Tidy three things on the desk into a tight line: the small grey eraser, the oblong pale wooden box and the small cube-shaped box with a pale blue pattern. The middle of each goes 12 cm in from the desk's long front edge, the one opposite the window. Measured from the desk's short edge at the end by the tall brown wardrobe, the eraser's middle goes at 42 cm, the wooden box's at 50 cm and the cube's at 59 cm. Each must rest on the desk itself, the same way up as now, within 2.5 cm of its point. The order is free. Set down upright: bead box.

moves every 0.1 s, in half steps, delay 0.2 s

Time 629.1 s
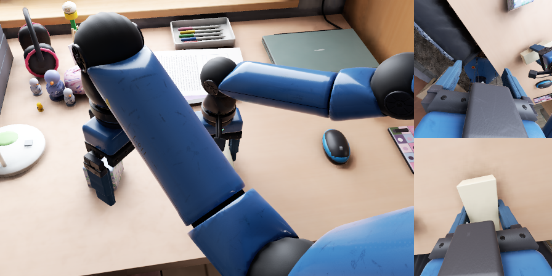C547 R508681400500600500598500518064e574597356 L473628343500600500557501582094e521597278

R499484496
R499494496
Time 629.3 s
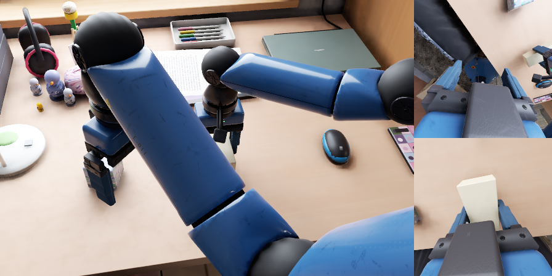C547 R508676400500600500598500518064e576598355 L473628343500600500557501582094e521597278

hold
hold
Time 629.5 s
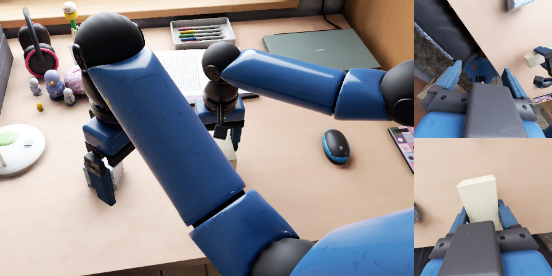C547 R508674400500600500598500518064e576598354 L473628343500600500557501582094e521597278

R512498483
R526500466
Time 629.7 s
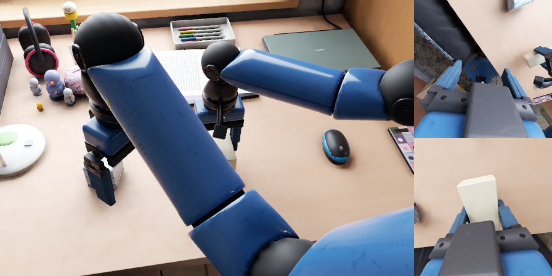C547 R508674400500600500598500518064e576598354 L473628343500600500557501582094e521597278

R541502444
R555504427
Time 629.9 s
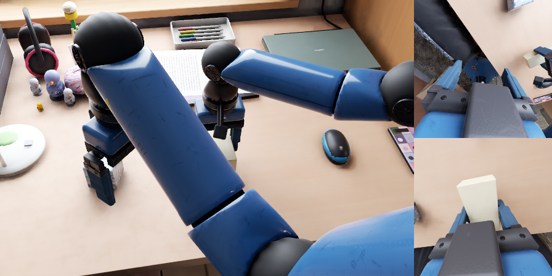C547 R508674399500600500598500518064e577599354 L473628343500600500557501582094e521597278

R562514419
R559526420
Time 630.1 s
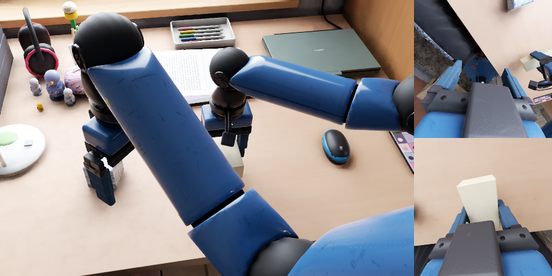C547 R513674394500600500598500518064e583602350 L473628343500600500557501582094e521597278

R540538441
R521546467
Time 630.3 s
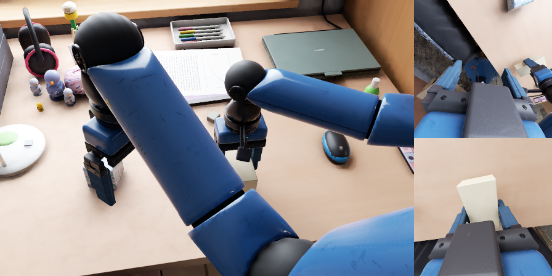C547 R520675385500600501598500518064e591605344 L473628343500600500557501582094e521597278

R509540484498500499500
R502528492
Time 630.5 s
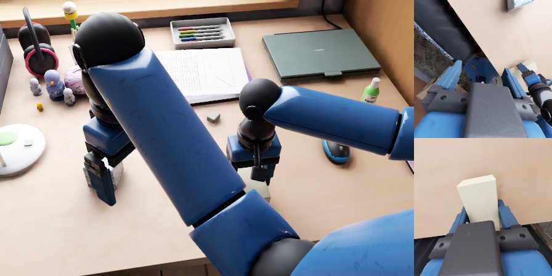C547 R525681378500600501598500518064e597606341 L473628343500600500557501582094e521597278

R499514497
R499506496500500500517
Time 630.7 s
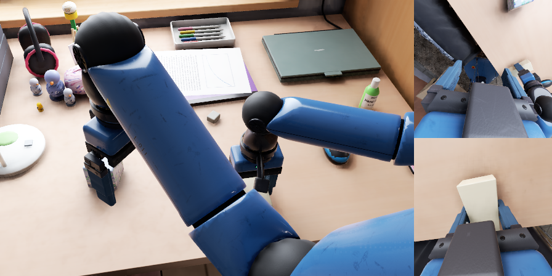C547 R526685377500600500598500518064e597606341 L473628343500600500557501582094e521597278

R499502496
hold
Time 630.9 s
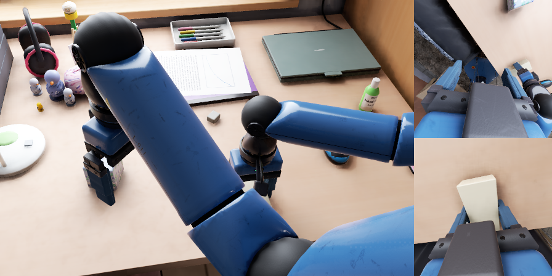C547 R526686377500600500598500518064e597606341 L473628343500600500557501582094e521597278

hold
hold
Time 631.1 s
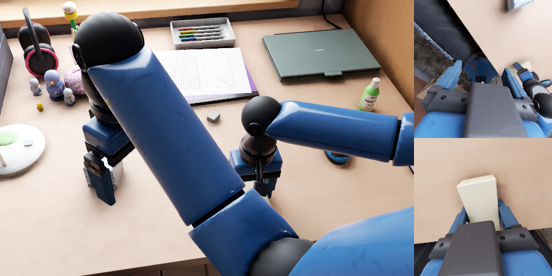C547 R526686377500600500598500518073e597606341 L473628343500600500557501582094e521597278

hold
R501484496 L494494492504500506500
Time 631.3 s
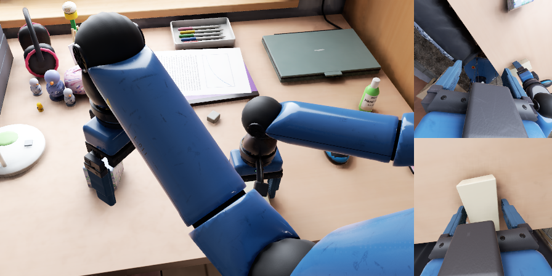C547 R526686377500600500598500518081e597606341 L473628343500600500557501582094e521597278

R501464498503500499474 L489484488509500511500
R497444503503496499500 L485474482515500518500
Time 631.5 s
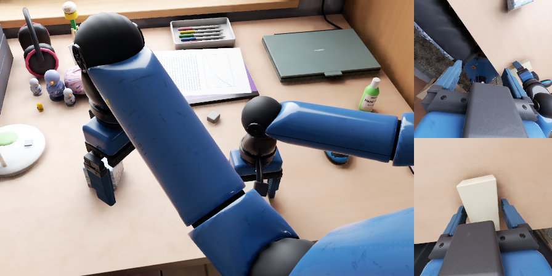C547 R526687377500600500598500518081e597606341 L473628343500600500557501582094e521597278

R493432515504492501500 L480464479519500525500
R487428540508486502500 L476456476520500529500
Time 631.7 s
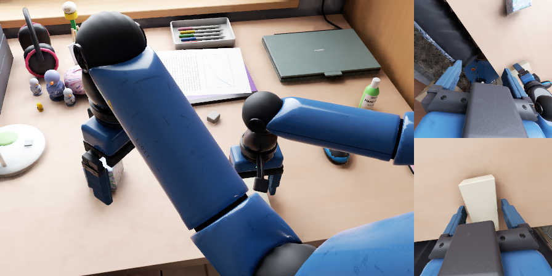C547 R526683378500600500598500518081e598606341 L472626343495600503557500582094e522598277

R482432563514480502500 L472454474520500529500
R474438580518474504500 L472456476520500529500
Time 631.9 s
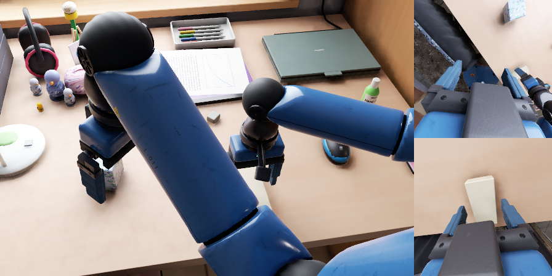C547 R525673381499600502597501522073e598606341 L469621340483598512557500582094e526601271

R472446588517470505500 L475460479521500528500
R472448588517470505500 L481468481517500520500
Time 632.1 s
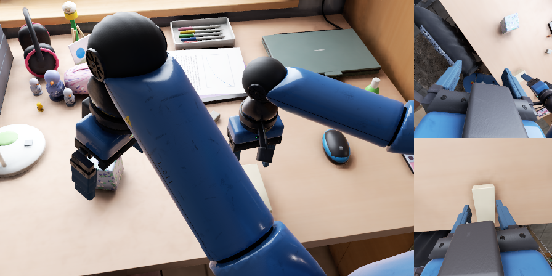C547 R523667387498600506596501528055e596606342 L467616338475595518557500582094e528602269

R470448587517470507500 L486480485510500514500
R470448587517470507500 L493492489504500508500
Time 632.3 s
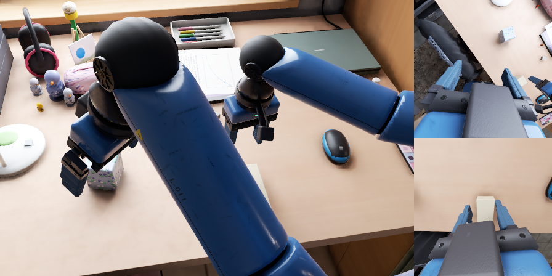C547 R520661397494599512592501539055e593605344 L465611337465590525557500582094e531603265

R470448587518470510500
R470448587517470512500
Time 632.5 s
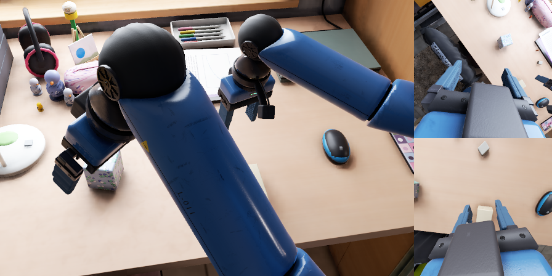C547 R517655407490598517587501550055e590604348 L463608335460587528557500582094e532604263

R471448585515470511500
R470450581513472511500
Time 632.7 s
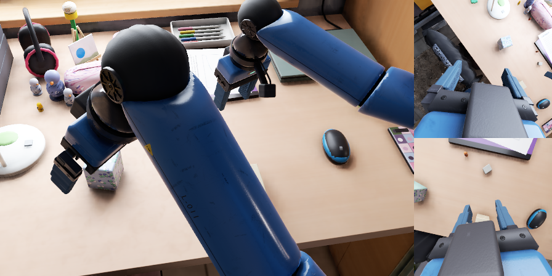C547 R513648419482596522579500562055e586602353 L463608335459586529557500582094e532604263

R473454571512474510500
R479464552510480509500
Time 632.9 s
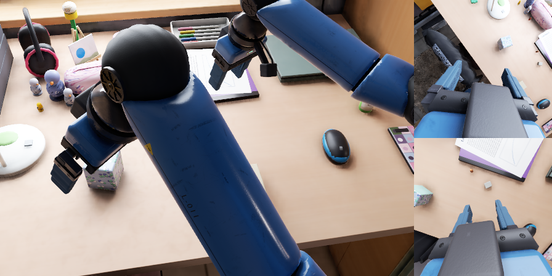C547 R510643427477594524573500568055e585601356 L463608335459586529557500582094e532604263

R487476534506488506500
R493490515503494503500
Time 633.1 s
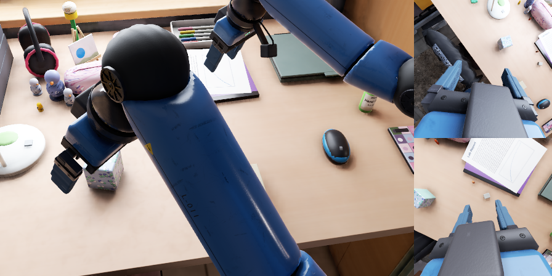C547 R507638435471592525566500575055e582599360 L463608335459587529557500582094e532604263

hold
hold
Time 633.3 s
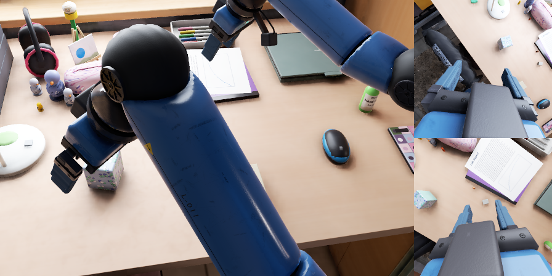C547 R506636440467591526562500579055e581598363 L463608335459587529557500582094e532604263

hold
hold
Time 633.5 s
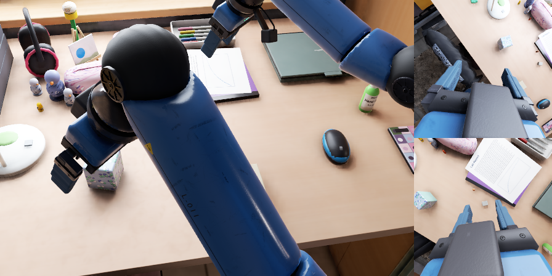C547 R506635441467591526561500579055e581598363 L463608335459587529557500582094e532604263

R498500493 L496504494
L494508492
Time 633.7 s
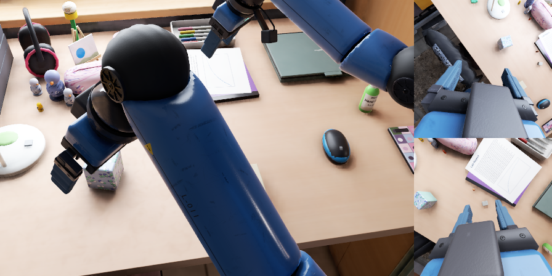C547 R505635441467591526561500579055e581598363 L463608335459587529557500582094e532604263

hold
R500502494
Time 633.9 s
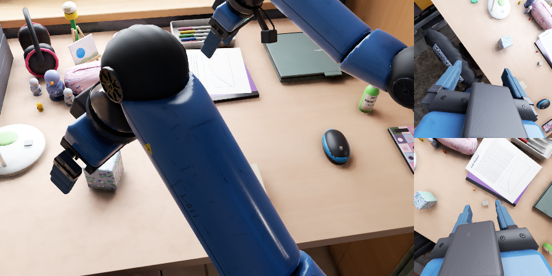C547 R505635441467591526561500579055e581598363 L463608335459587529557500582094e532604263

hold
hold
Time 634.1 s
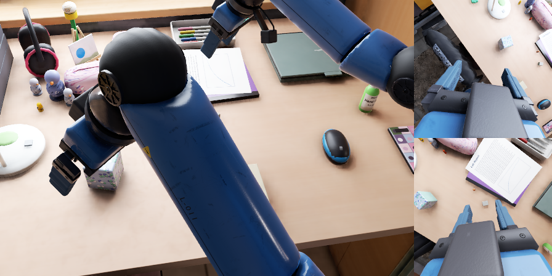C547 R505635440467591526561500579055e581598363 L463609335459587529557500582094e532604263

hold
R499504496 L498508493
R499514496e489498534 L498518493e482504536
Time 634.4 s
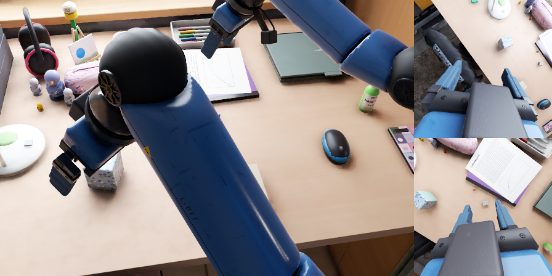C547 R505635440467591526561500579055e581598363 L463609335459587529557500582094e532604263

R500526494e487512534 L499530496e481518538
R499536496e489522534 L499540496e481528538
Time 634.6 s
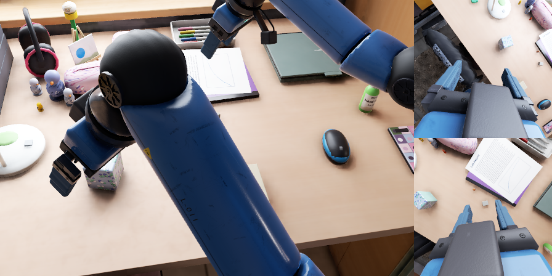C547 R505636440467591526561500579055e581598363 L463609335459586529557500582094e533604262

R499546496e490524532 L497548495e485530535
R499552496e490526532 L497554495e486532531
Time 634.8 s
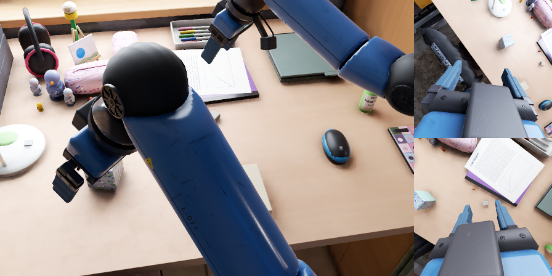C547 R505641440467591526561500579055e581603363 L463614335459587529557500582094e533609262

R499546496e490526532 L497548495e485532535
R499542496e488526532 L499546496e483532534
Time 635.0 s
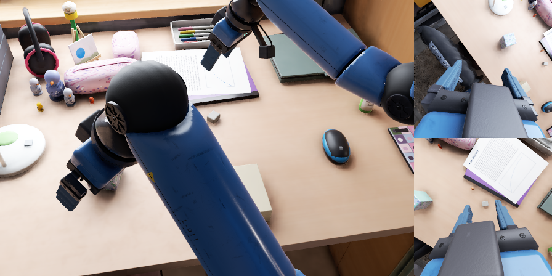C547 R505647440467591526561500579055e581608363 L463620335459587528557500582094e533614262

R499542496e488526532 L499546496e483532534
R499542496e490526532 L497546495e483532534
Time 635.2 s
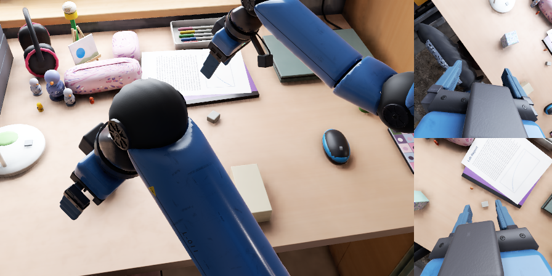C547 R505650440467591526561500579055e581610363 L463623335459587529557500582094e533616262

R499542496e490526532 L497544495e483532534
R499540496e490526532 L497540495e482530536
